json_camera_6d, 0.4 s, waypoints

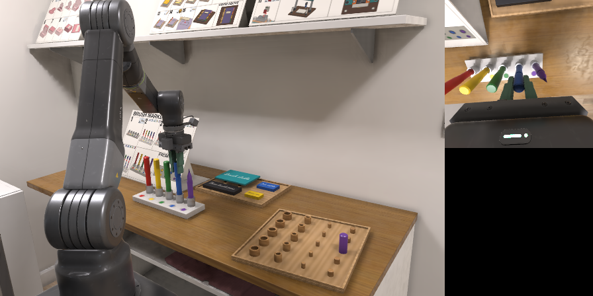R -150 70 1213, 4 96 27, 78 13 -61, 20. Base. Camera 529, -4 -96 -27
{"arm": {"position": [-0.150, 0.070, 1.213], "rotation": [0.622, -0.235, 0.747, 0.782, 0.135, -0.609], "gripper": 0.020}, "base": [0.000, 0.000, 0.000]}

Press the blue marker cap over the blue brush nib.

{"arm": {"position": [-0.151, 0.073, 1.213], "rotation": [0.622, -0.235, 0.747, 0.782, 0.135, -0.609], "gripper": 0.000}, "base": [0.000, 0.000, 0.000]}
